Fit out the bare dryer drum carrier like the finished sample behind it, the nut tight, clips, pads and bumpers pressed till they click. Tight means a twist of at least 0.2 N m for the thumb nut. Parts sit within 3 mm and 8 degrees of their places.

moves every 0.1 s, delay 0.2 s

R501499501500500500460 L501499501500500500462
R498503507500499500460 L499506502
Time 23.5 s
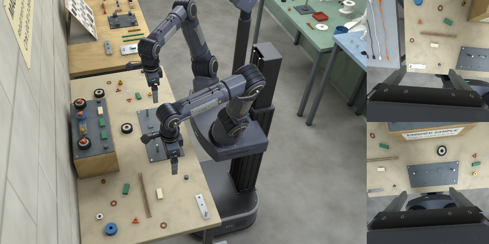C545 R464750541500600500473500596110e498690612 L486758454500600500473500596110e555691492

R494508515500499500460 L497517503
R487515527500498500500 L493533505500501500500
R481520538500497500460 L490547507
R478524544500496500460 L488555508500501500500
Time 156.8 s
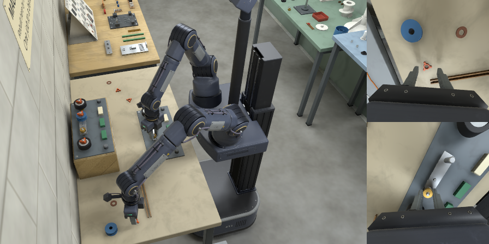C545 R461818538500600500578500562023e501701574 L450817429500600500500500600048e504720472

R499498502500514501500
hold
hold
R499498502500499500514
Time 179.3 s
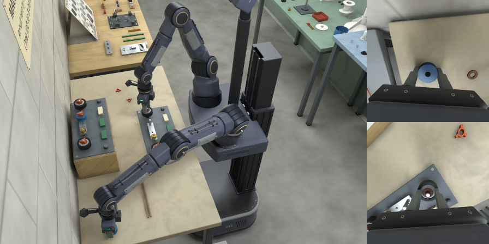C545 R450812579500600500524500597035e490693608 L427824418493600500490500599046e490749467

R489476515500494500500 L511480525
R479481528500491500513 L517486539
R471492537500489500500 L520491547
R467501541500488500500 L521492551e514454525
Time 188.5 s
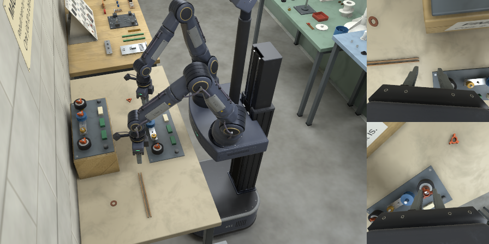C545 R450806580500600500524500597024e494691612 L447807491497600500490500600049e508700500

L475507453
L473507454
L473507455500500500500
L473508455
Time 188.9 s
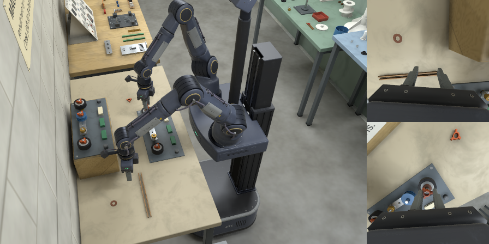C545 R450806580500600500524500597024e494691612 L437810471499600500490500600049e499710492

L475510456499500499500
L480513466
L487514479
L495509491
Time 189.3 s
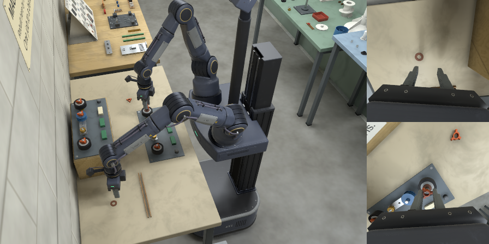C545 R450806580500600500524500597024e494691612 L427814452500600500490500600049e490725484

L499503498
hold
hold
hold
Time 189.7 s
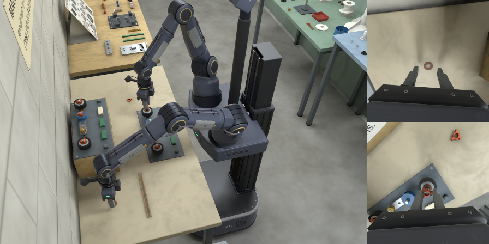C545 R450806580500600500524500597024e494691612 L425818449500600500490500600049e489729483

hold
R501500501 L501498501
R501500502
hold
hold
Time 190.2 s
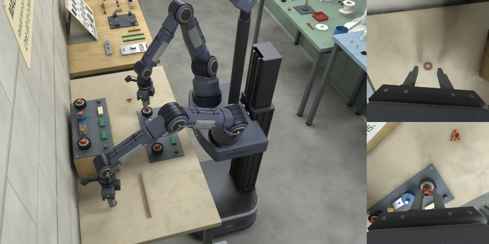C545 R450806580500600500524500597024e494691612 L425818449500600500490500600049e489728483

L501499501
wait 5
R501502501500501500500 L500506501
R501505501500503500500 L500513501
R501508501 L500516501
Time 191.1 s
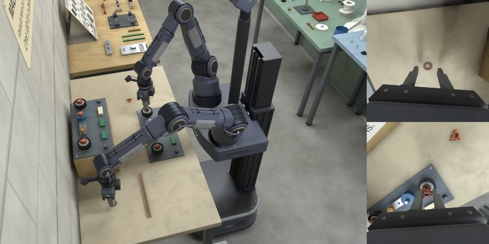C545 R450806580500600500525500597024e494691612 L425818449500600500490500600049e489729483

R501508501 L500513501
R501506501 L501509501
L501505501
hold
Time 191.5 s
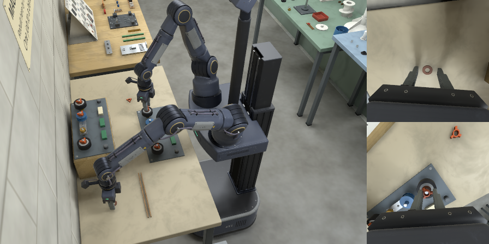C545 R450809580500600500527500596024e492692610 L424824449500600500490500600049e487732482

L501500500
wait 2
R501502500 L501499500
R501505500 L501498500
R501507500
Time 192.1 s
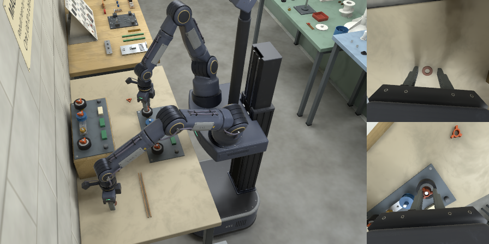C545 R450810580500600500527500596024e492692609 L424825449500600500490500600049e487732482

R501506501
hold
hold
hold
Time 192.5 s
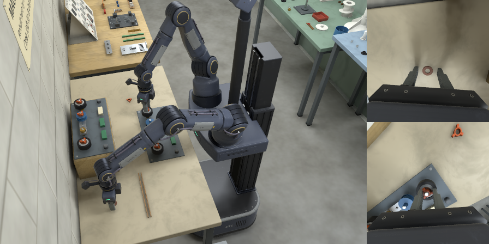C545 R450811580500600500527500596024e491692609 L424824449500600500490500600049e487732482

hold
R501502500
R501499500
hold
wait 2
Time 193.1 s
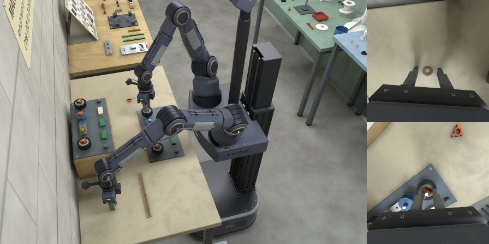C545 R450811580500600500527500596024e491692609 L424825449500600500490500600049e487732482

R501500500499500500514 L501499501500500500460
R501500500499500500510 L501499501500500500460
L501499501500500500460
hold
L501499500500500500460
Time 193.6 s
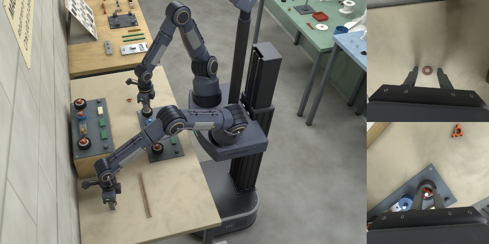C545 R450811580500600500527500596028e491692609 L424824449500600500490500600044e487732482

L501499500500500500471
hold
hold
hold
hold
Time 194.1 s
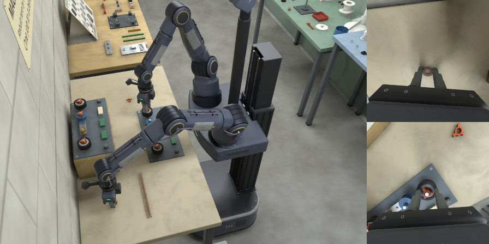C545 R450811580500600500527500596034e491692609 L424824449500600500490500600026e487732482

hold
R500490502500499500500 L502489503
R498481505500496500500 L506478507
R488480515500491501500 L516473519
R478487527500487500514 L526476532e520461518
R470498535500485500500 L533482541e523459521
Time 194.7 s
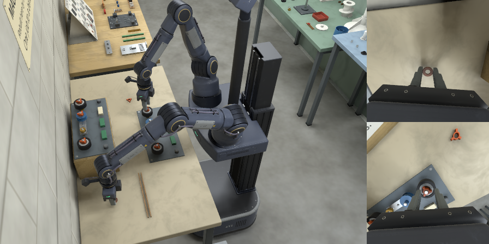C545 R448806582500600500521500598034e493691614 L427818452500600500490500600026e490725484

R469507537500484500500 L534488543e523464520
R469513537500484500500 L532493546
R469515536500484500500 L528494549
R469516535500484501500 L523494552
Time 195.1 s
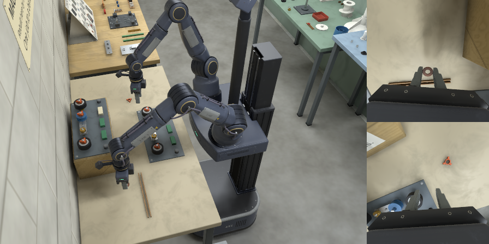C545 R435807596501600500499500600048e486694619 L439813469500600499490500600026e500709493

R472517533500484501500 L519494552
R480517525500487501500 L516494553
R487517517501491501500 L515494555
R495511507501495501500 L512494555
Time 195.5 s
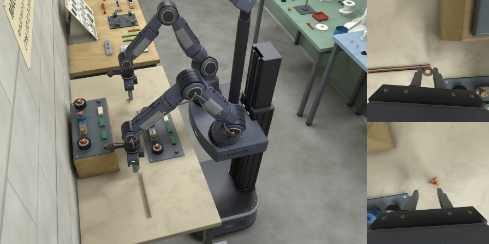C545 R423815609501600499478501597048e477700623 L447811491500600499490501600026e506701502

L511494554
L509494554
R501499500500500500500 L508494554
R501499500 L507495556501500500500
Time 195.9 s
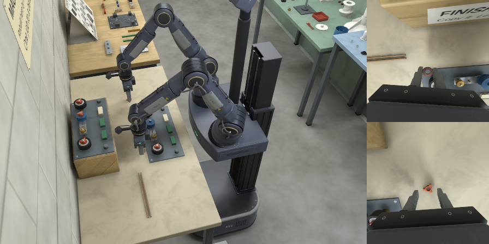C545 R422818611500600500473500596048e474702623 L451808513500600499490501600026e509697511

L507494556
L507494555
L507494555
L506495554
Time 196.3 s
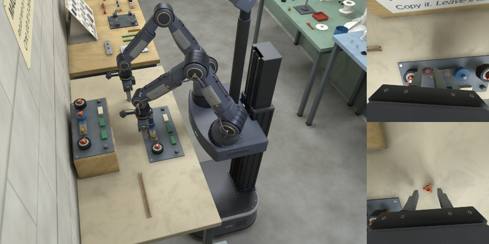C545 R422818611500600500473500596048e474702623 L453806536500600500490500600026e510696522

L506497553
L506503541
L504509527
L502508513
